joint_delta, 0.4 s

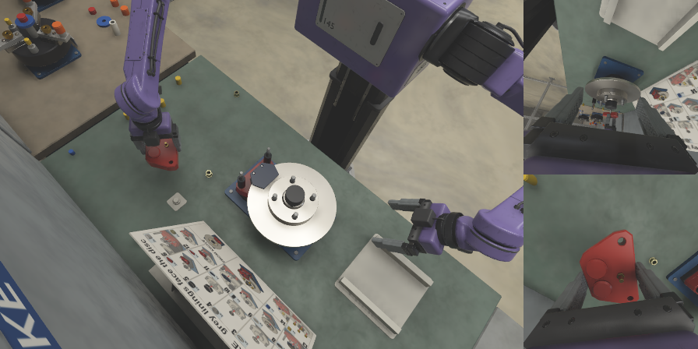R joints 100 31 54 76 -51 -74 6, 587 -210 119, 0 0 -100, -79 61 0, 84. L joints 123 117 51 123 -44 -88 -44, 355 351 198, 16 -62 -77, 97 25 0, 94. Torso joints 846. Base. Camera 735 280 888, -34 -28 -90, -71 70 5

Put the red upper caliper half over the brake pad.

R532519519581485474374490 L499502500501499500499500 B500500500
